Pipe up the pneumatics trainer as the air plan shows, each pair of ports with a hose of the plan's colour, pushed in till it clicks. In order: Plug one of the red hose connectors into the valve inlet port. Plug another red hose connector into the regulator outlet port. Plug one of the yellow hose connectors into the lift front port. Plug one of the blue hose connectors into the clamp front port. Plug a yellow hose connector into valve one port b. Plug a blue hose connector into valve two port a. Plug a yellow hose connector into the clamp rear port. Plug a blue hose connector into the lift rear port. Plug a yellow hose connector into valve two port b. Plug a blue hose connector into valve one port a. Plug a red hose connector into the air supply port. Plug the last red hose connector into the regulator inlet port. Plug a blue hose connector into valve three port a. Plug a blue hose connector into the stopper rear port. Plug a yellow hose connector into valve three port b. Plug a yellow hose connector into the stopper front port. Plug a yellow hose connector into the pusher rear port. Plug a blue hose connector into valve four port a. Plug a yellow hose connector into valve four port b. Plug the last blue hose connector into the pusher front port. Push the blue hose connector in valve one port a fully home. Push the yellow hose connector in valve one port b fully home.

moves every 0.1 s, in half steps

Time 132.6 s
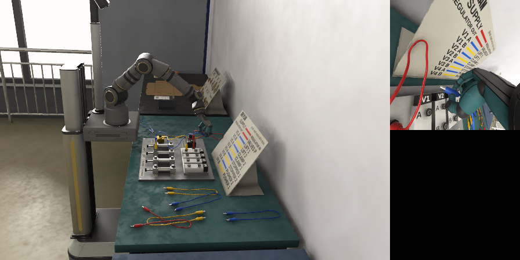C523 R524675643482596480574500433002t515528590i518546592m505538552e444587663

hold
hold
hold
hold
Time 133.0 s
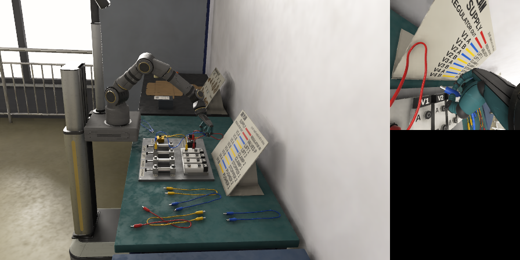C523 R524674643482596480574500433002t515528590i518546592m505538552e445587663

hold
hold
hold
hold
R500500500492502508500
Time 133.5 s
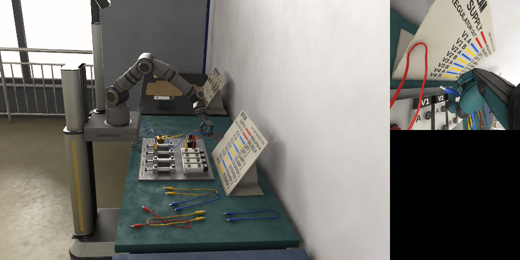C523 R524674643482596480574500433002t515528590i518546592m505538552e445587663

R499500498485504515500
R497502493475506524500
R494502485469508529500
R489504479466510532500
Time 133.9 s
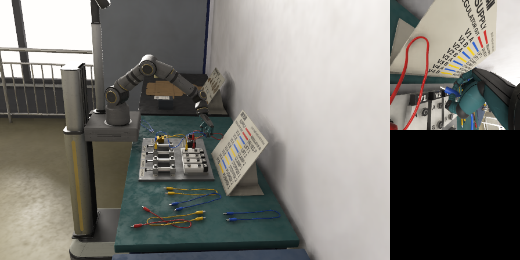C523 R523674642472592471572500431002t515528590i518546592m505538552e448590664

R485504474465510535500
R480506467466512536500t502509497
R478508464466512536500
R475512463466512538500
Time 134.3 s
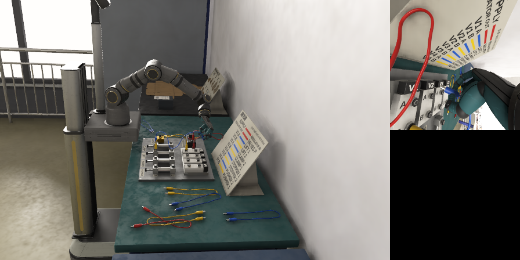C523 R520675637454578458568500426002t516528590i518546592m505538552e455597667

R477518462466510538500t502510495i500491494
R477522462466510538500t502509496i500491495
R479526466466510538500t502510495i500491494
R481528471470510537500t502509496i500491495
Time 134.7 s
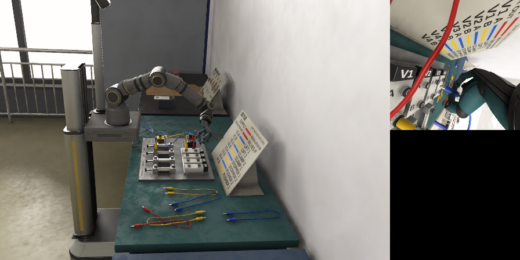C523 R516677631438559449563500423002t516528590i518546592m505538552e461606669

R484532477473508533500
R488534483479506528500
R493536488483504522500i498491494
R497526493
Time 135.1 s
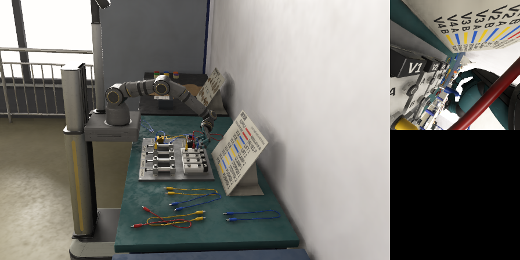C523 R513682628427541445560500420002t516528590i520546592m505538552e465617671

R498516496494502507500
hold
hold
hold
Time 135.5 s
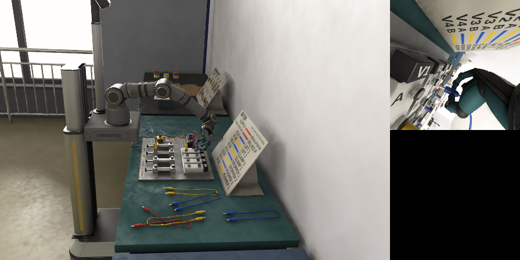C523 R513684628425538445559500419002t516528590i519546592m505538552e466620671

hold
hold
R499500498493500494500
R498502496486500488500
R498504496483500486500
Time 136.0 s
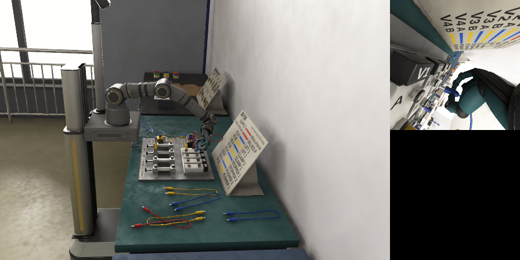C523 R513684627427538444559495420002t516528590i519546592m505538552e466620672

R497506497486500487500
R497506499
hold
hold
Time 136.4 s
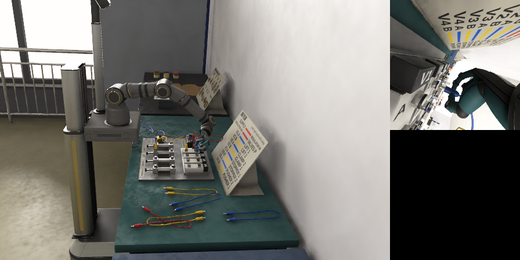C523 R513685627428539442559488420002t516528590i519546592m505538552e466621673

hold
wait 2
R501502497
R501504497
R499506498
